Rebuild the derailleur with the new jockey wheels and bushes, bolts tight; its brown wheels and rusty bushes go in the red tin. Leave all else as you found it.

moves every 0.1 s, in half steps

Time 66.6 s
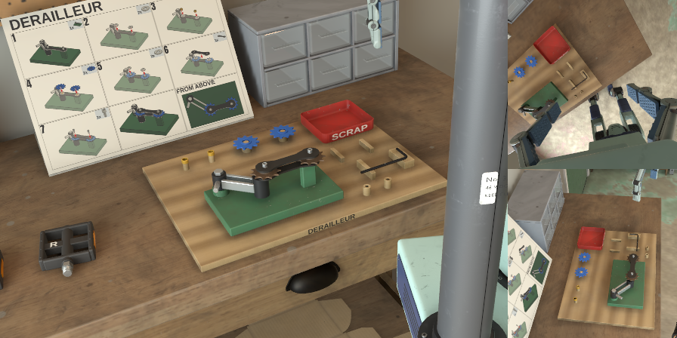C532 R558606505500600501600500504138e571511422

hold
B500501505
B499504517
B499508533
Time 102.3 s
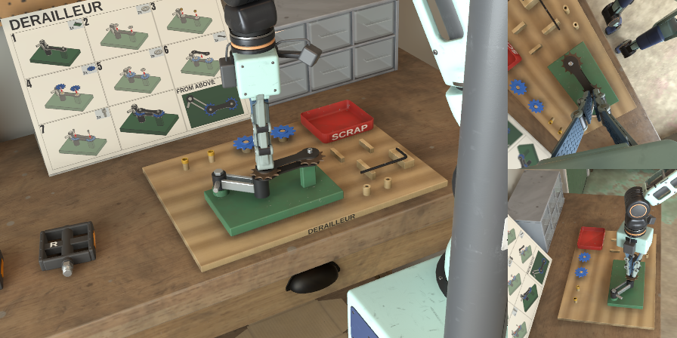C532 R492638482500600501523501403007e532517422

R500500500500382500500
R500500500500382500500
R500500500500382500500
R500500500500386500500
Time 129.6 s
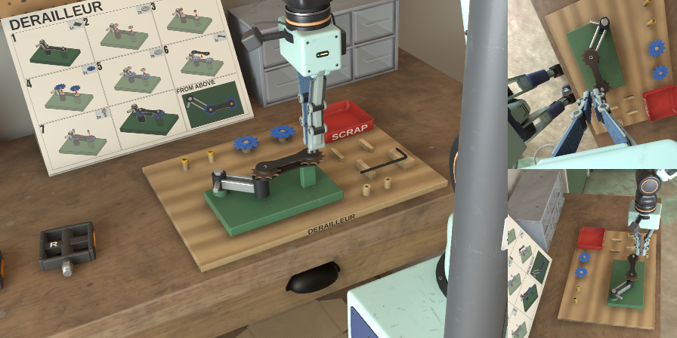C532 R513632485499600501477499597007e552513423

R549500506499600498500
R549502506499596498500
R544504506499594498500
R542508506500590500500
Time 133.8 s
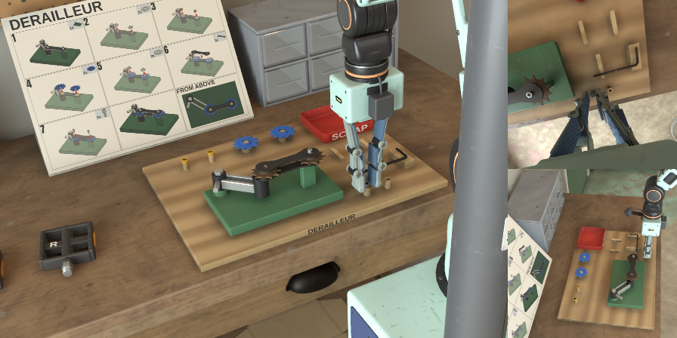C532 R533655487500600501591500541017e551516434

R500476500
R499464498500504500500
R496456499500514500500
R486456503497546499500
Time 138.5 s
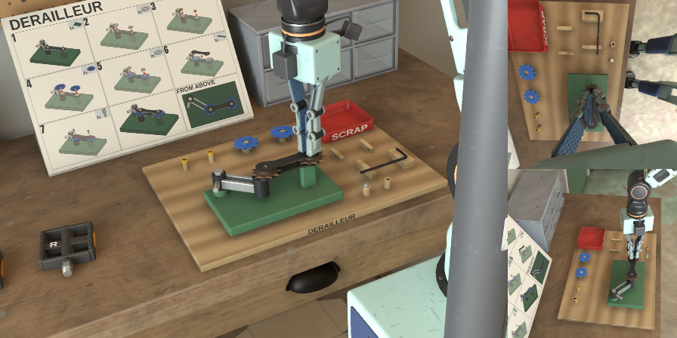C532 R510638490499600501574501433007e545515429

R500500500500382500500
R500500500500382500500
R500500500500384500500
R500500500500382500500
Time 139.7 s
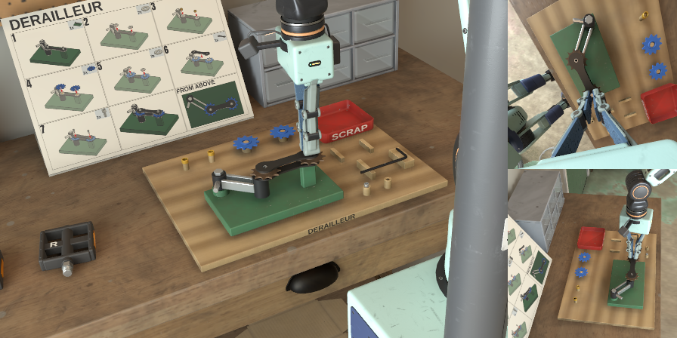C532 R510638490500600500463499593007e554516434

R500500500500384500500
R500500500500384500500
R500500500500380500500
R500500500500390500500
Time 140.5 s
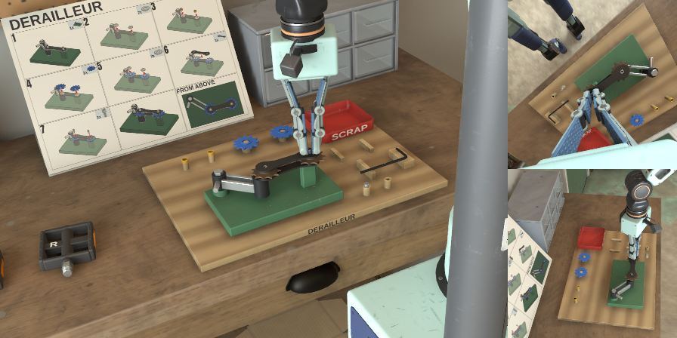C532 R510638490500600500400500499007e559517437

hold
R500500500500550500510
R500500500500600500508
R500500500500618500500
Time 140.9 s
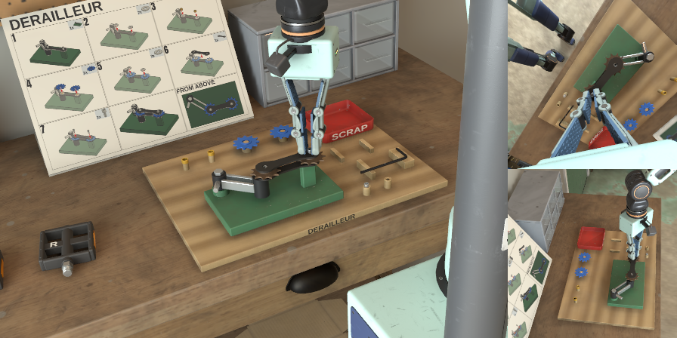C532 R510638490500600500406500535013e557517436

R500500500500618500500
R500500500500616500500
R500500500500616500500
R500500500500618500500
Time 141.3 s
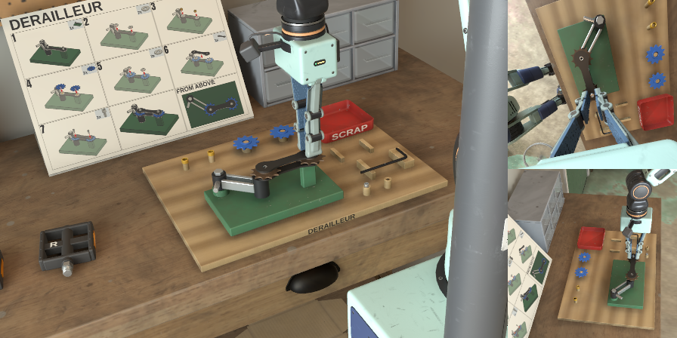C532 R510638490499600501470499595015e553516433

R500500500500614500500
R500500500500616500500
R500500500500616500500
R500500500500616500500
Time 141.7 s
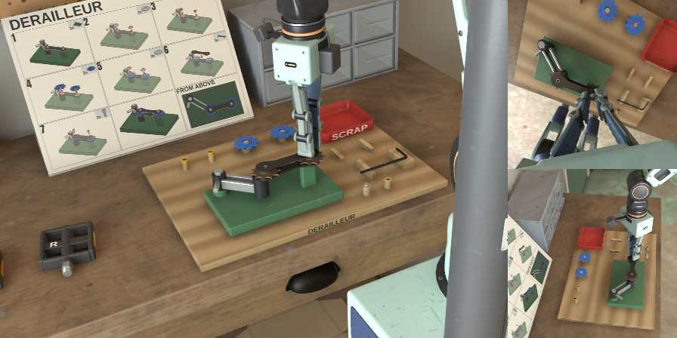C532 R510638490499600501556500583015e550516431

R500500500500614500500
R500500500500618500500
R500500500500616500500
R500500500498616501500
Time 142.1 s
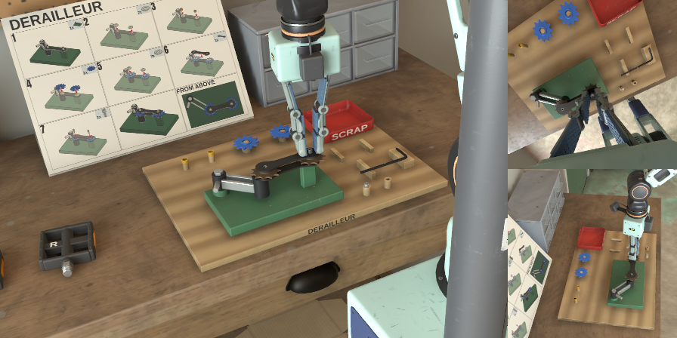C532 R510638490500600501600500509015e547515430

R500500500498616501500
R500502500500620500500
R500500500500618500500
R500500500500618500500
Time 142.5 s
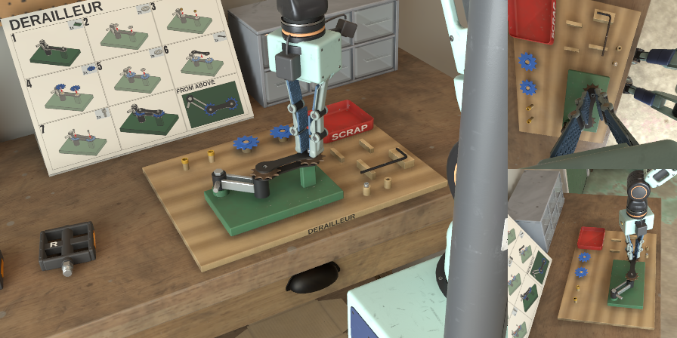C532 R510638490499600500569501428015e544515428

R500500500500616500500
R500500500500618500500
R500500500500616500500
R500500500500616500500
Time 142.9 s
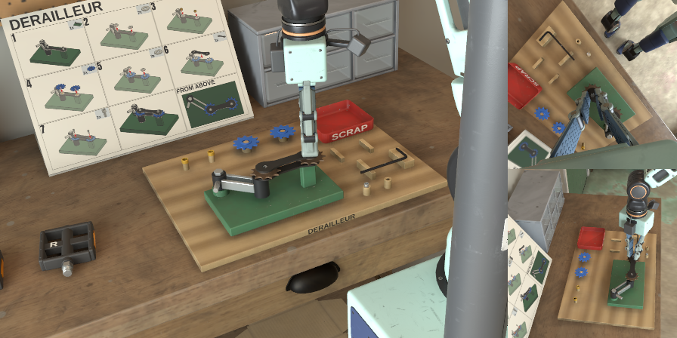C532 R510638490499600501487501401015e542515427

R500500500499608498485
R500500500500570500500
R500500500500524500500
hold
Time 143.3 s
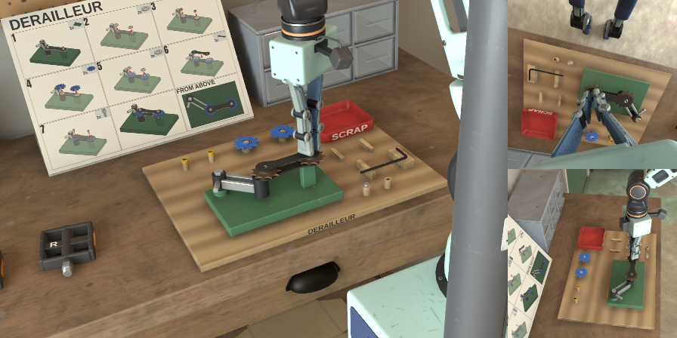C532 R510638490499600501439500421007e540516426

hold
hold
R500500500500492500500
R500500500500450500500
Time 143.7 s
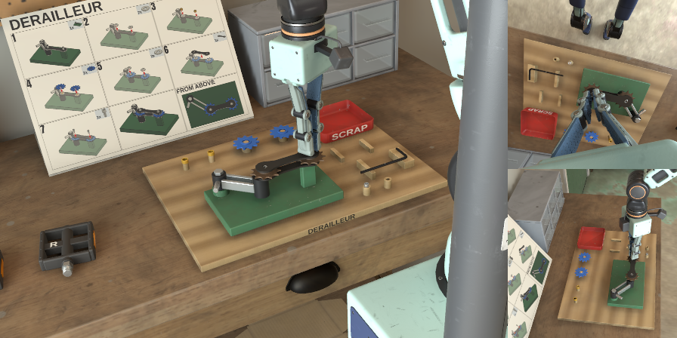C532 R510638490499600501441500420007e540516426

R500500500500406500500
R500500500500386500500
R500500500500382500500
R500500500500380500500
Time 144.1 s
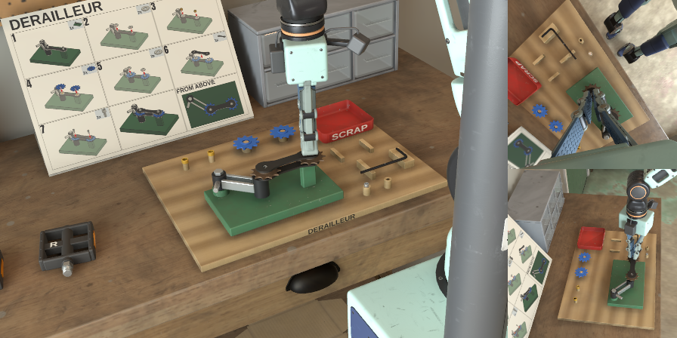C532 R510638490500600501515501401007e542516427

R500500500500382500500
R500500500500384500500
R501500502500384500500
R501500502500380500500
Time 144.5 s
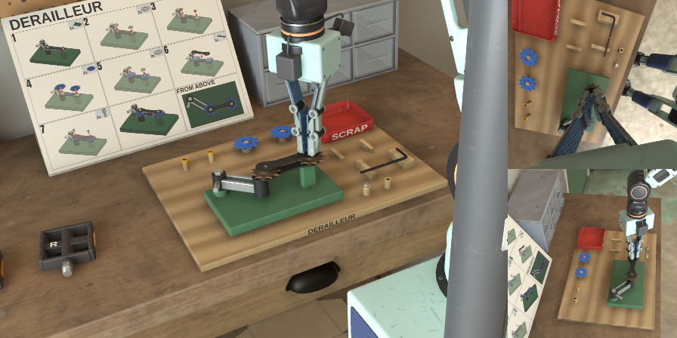C532 R510638490500600501587500451007e545515429

R501500502500382500500
R501500502500386500500e519500510
R501500502500382500500
R501500502500382500500
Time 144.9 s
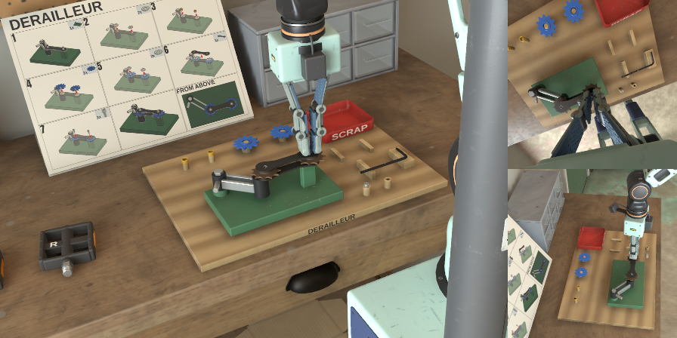C532 R510638490500600501593500538007e548515431

R498500501500384500500
R498500501500382500500
R498500501500384500500
R498500501500384500500
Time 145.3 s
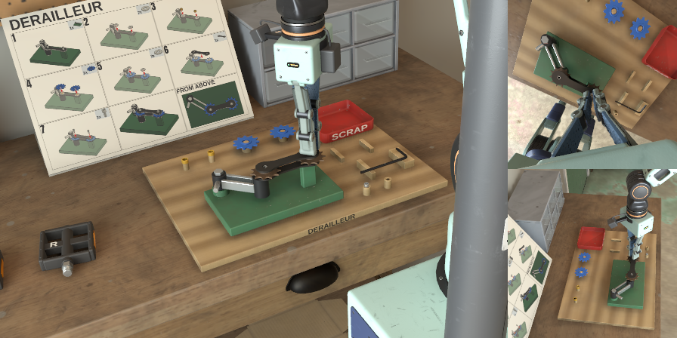C532 R510638490500600501528500596007e551516432

R498500501500384500500
R498500501501382502500
R498500501501382502500
R498500501500386500500
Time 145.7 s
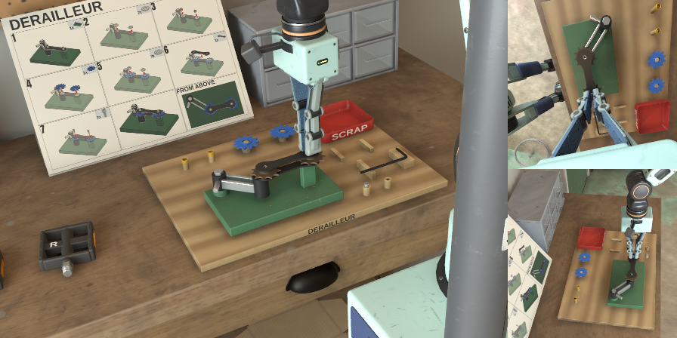C532 R510638490500600501443499582007e554516434

R498500501500384500500
R500500500500382500500
R500500500500390500500
R500500500500434500500
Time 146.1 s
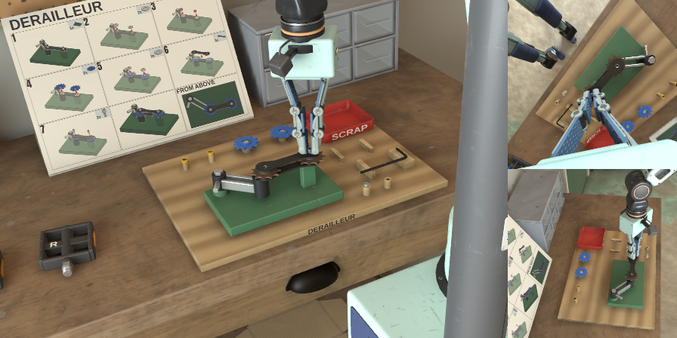C532 R510638490500600501400500510007e558517437

R500500500501476502500
hold
hold
R500502500500550500510
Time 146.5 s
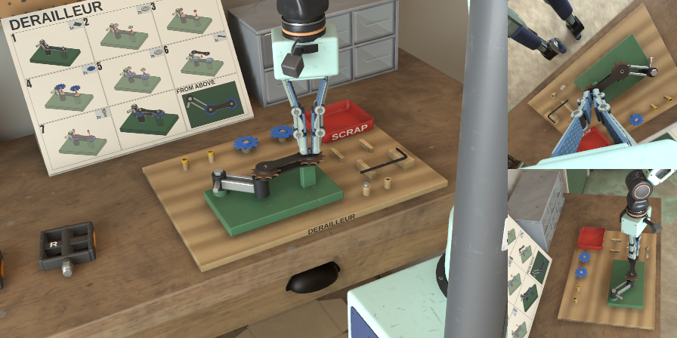C532 R510638490499600501400499499007e558517437

R500502500500600500508
R499502498499618498500
R500500500500618500500
R500498500500616500500
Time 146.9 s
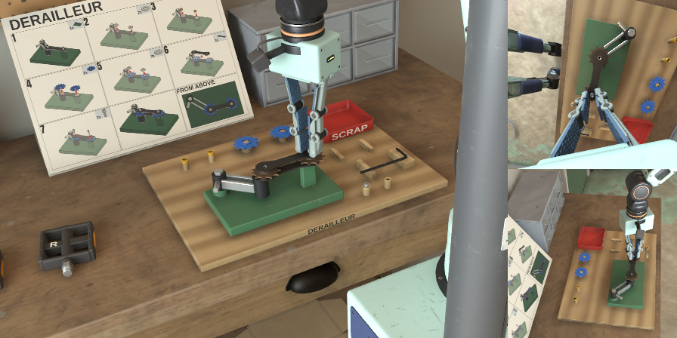C532 R510638490500600501431499572015e554516434

R500500500500618500500
R500502500500616500500
R500500500500616500500
R500500500500616500500
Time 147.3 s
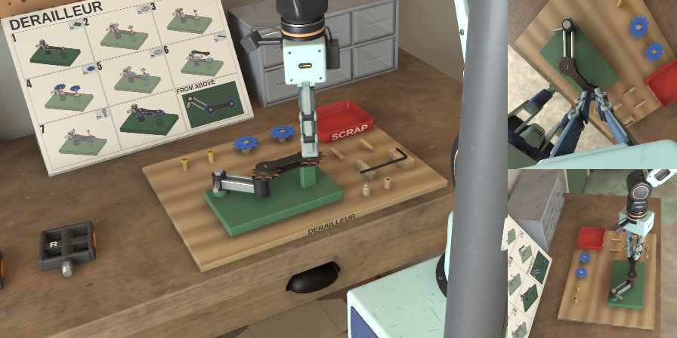C532 R510638490500600501514499599015e551516432

R500500500500616500500
R500500500500616500500
R500500500500618500500
R500498500500616500500
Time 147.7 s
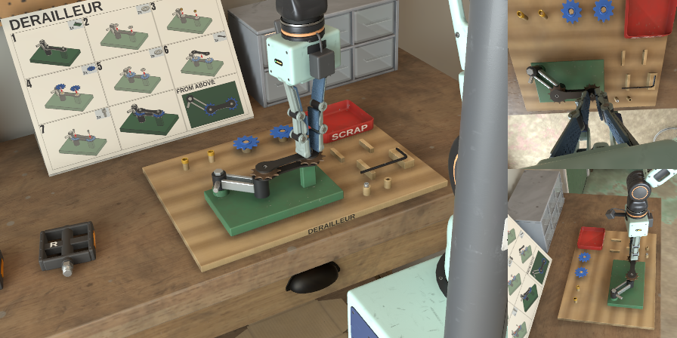C532 R510639490500600501586500551015e548516431

R500498500500616500500
R500498500500618500500
R500500500500616500500
R500500500501616502500
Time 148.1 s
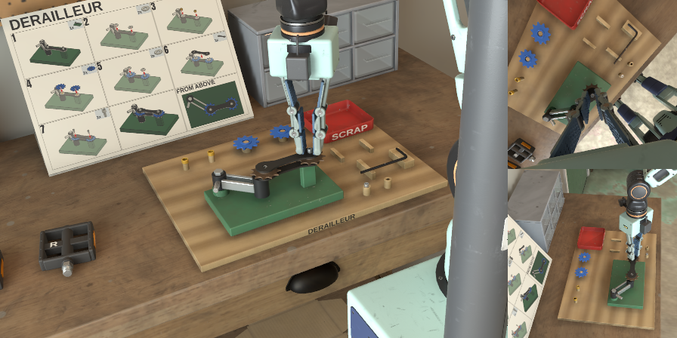C532 R510638490500600500593500464015e545515429

R500500500500616500500
R500500500500618500500
R500500500500616500500
R500500500500618500500
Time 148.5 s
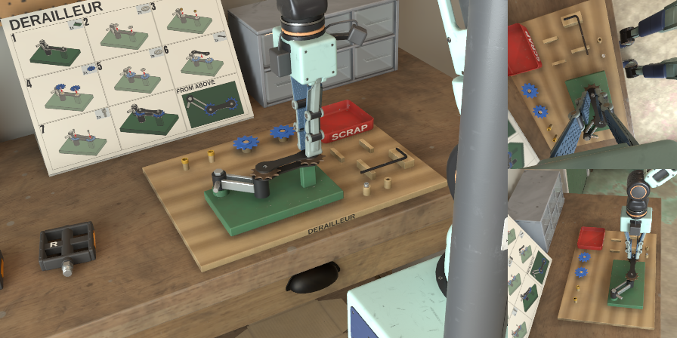C532 R510638490500600501531501405015e543515427

R500500500500616500500
R500500500500620500500e494500496
R500500500500608500485
R500500500500568500500
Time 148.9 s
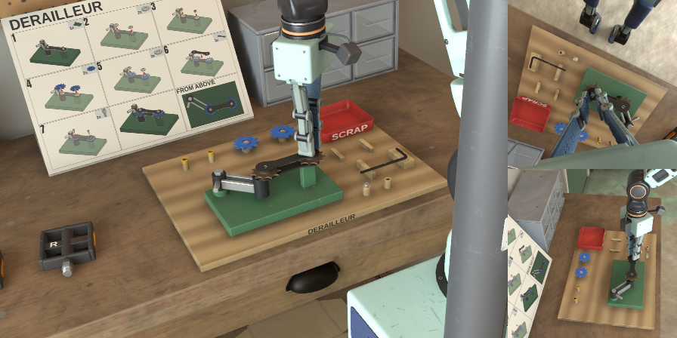C532 R510638490499600501447500415015e541516426

R499500498500522500500
R500500500
R500500500500500500500
hold
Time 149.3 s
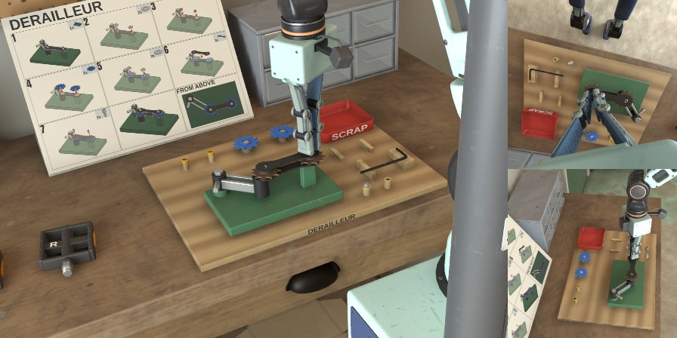C532 R510638490499600501439500421007e540516426

R500500500500492500500
R500500500500450500500
R500500500500406500500
R500500500500386500500
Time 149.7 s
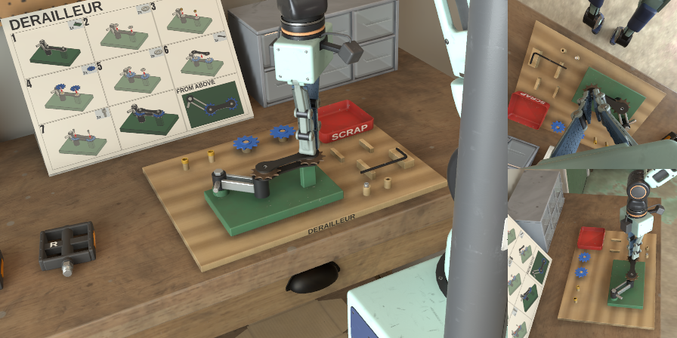C532 R510638490499600501472500404007e542515427

R500500500500384500500
R500500500500382500500
R500500500500382500500
R500500500500384500500
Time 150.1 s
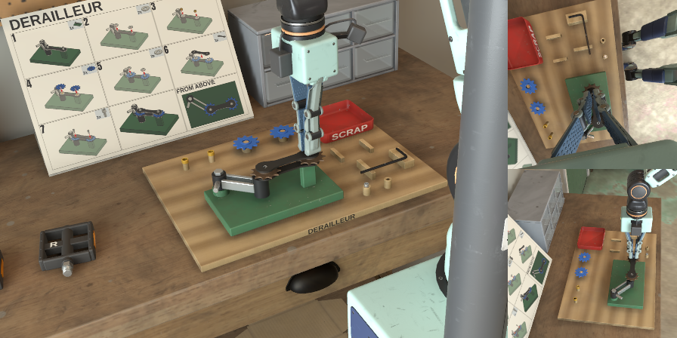C532 R510638490500600501557501418007e544515428

R500500500500382500500
R500500500500382500500
R500500500500384500500
R500500500500384500500
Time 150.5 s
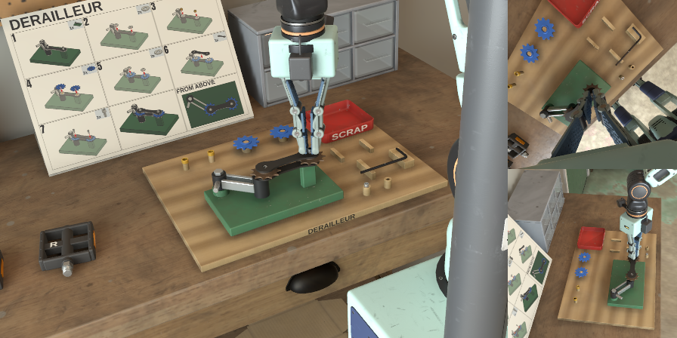C532 R510638490500600501600500494006e547515430

R500500500500384500500
R500500500500380500500
R500500500500382500500
R500500500500384500500
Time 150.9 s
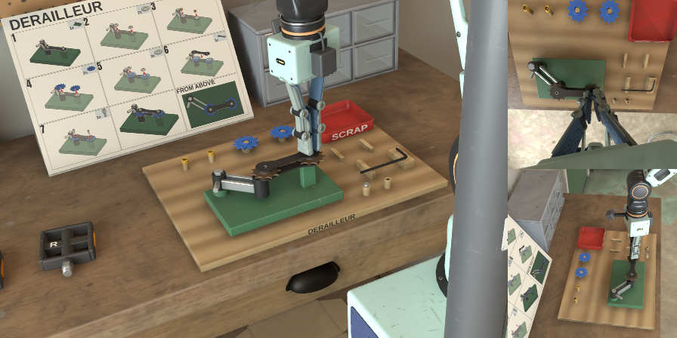C532 R510638490500600501568500574006e549515431

R500500500500382500500
R500500500500384500500
R500500500500384500500
R500500500500382500500
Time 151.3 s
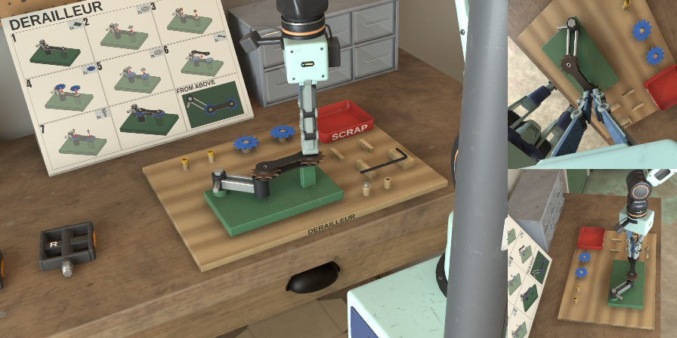C532 R510638490500600501485499599006e552516433

R500500500500382500500e520504514
R500500500500384500500
R500500500500384500500
R500500500500382500500
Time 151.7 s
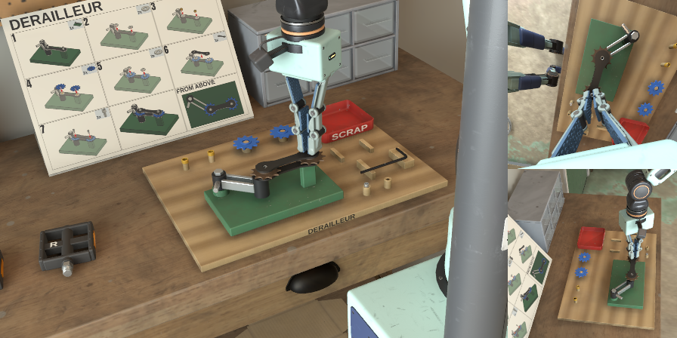C532 R510638490500600501413500550007e556516435

R500500500500390500500
R500500500500432500500
R500500500500476500500
hold
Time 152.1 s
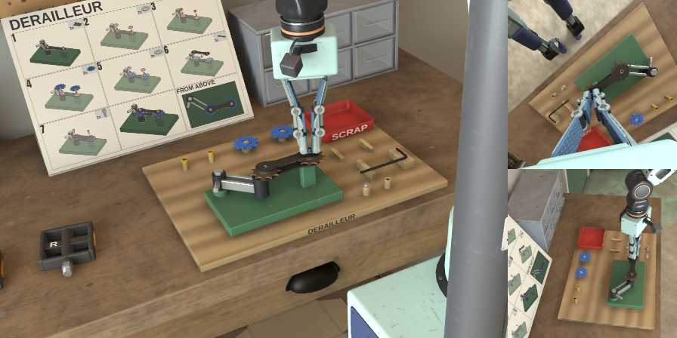C532 R510638490500600501400500499006e558517437

hold
R500502500500550500510
R500502500500600500508
R500502500500618500500
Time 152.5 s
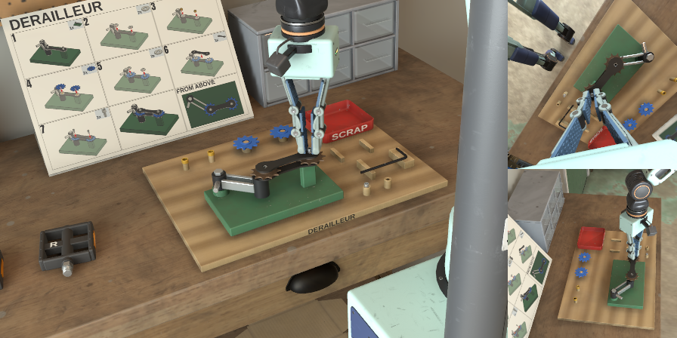C532 R510638490500600501406500535014e557517436

R500500500500620500500
R500498500500618500500
R500498500500618500500
R500500500500618500500
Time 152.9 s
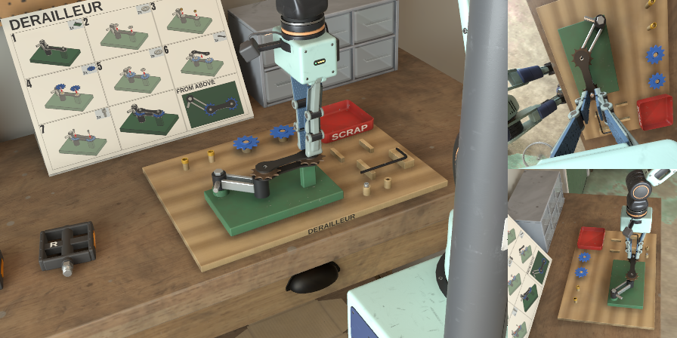C532 R510638490500600501470499595015e553516433

R500502500500616500500
R500500500500616500500
R500500500500616500500
R500500500500614500500
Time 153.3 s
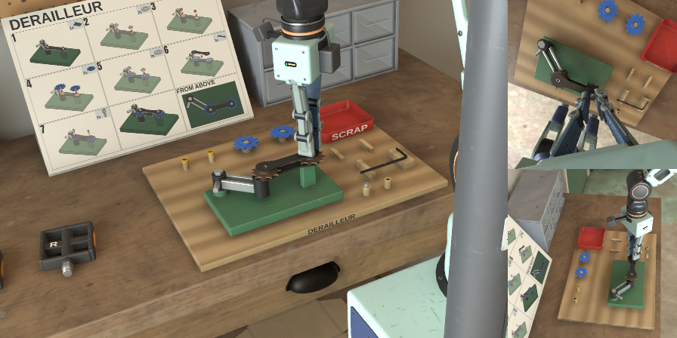C532 R510638490500600501555500583015e550516431

R500500500500616500500
R500500500500618500500
R500500500500616500500
R500500500500620500500
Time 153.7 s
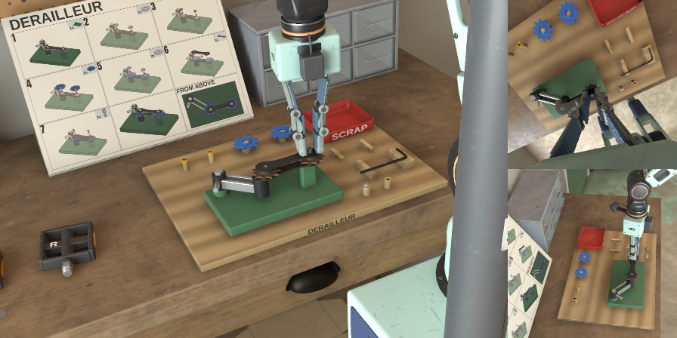C532 R510638490500600501600500509015e547515430

R500500500500618500500
R500500500500616500500
R500500500500616500500
R500500500500616500500
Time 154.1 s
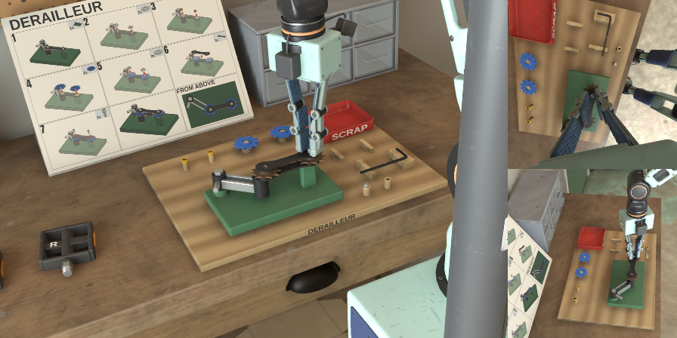C532 R510638490500600501570501428015e544515428

R500500500500618500500
R498500501500616500500
R500500500500620500500
R500500500500616500500
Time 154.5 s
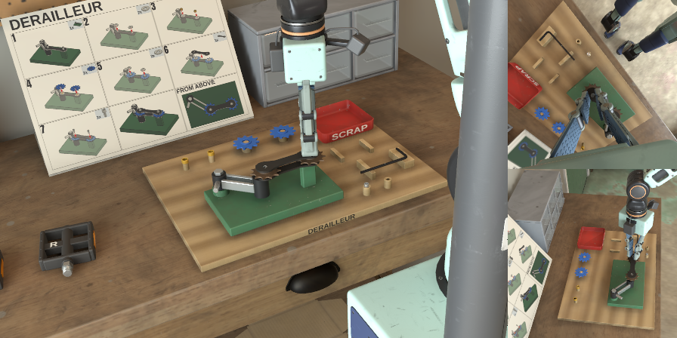C532 R510638490500600500487500401015e541516427

R500500500500608500485
R500500500500568500500
hold
hold
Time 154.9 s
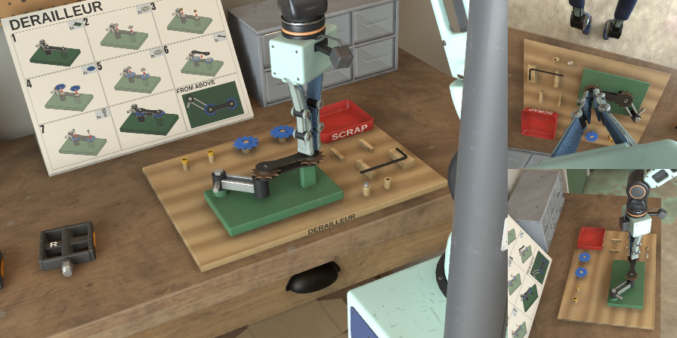C532 R510638490499600500439500421007e540516426

R500500500500492500500
R500500500500450500500
R500500500500406500500
R500500500500386500500
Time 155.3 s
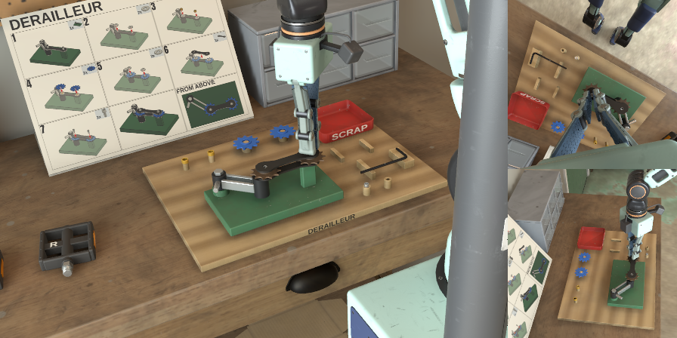C532 R510638490499600500472500404007e541516426

R500500500500384500500
R500500500500382500500
R500500500500384500500
R500500500500382500500
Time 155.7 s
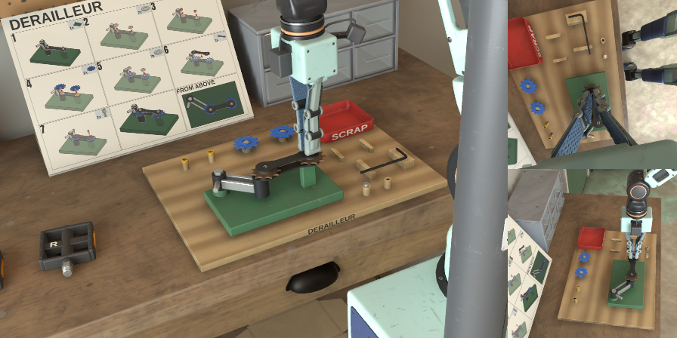C532 R510638490500600500557500418007e543515428

R500500500500382500500
R501500502500384500500e519500510
R501500502500386500500
R501500502500384500500
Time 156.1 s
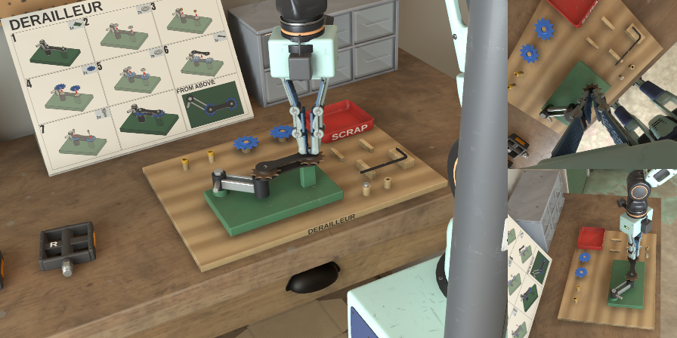C532 R510638490500600501600500494007e547515430

R500500500500382500500
R500500500500382500500
R500500500500382500500
R498500501500384500500
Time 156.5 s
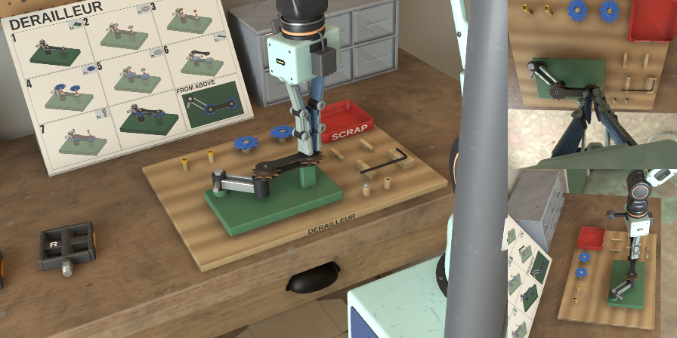C532 R510638490500600501567499574007e550515431

R498500501500384500500
R498500501500384500500
R498500501500380500500
R498502501500382500500
